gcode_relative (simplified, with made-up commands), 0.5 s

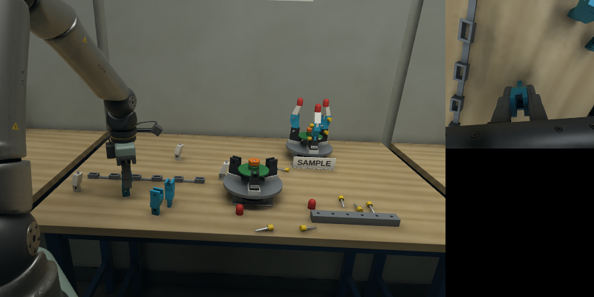R 369 263 45, 0 0 -100, -38 -93 0, 20. Base. Camera 19 -498 465, 63 68 -37, 74 -67 3

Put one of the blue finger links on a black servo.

G91 G1 X19.6 Y-14.4 Z22.1 A0.3 B-0.3 C0.5 S0.1
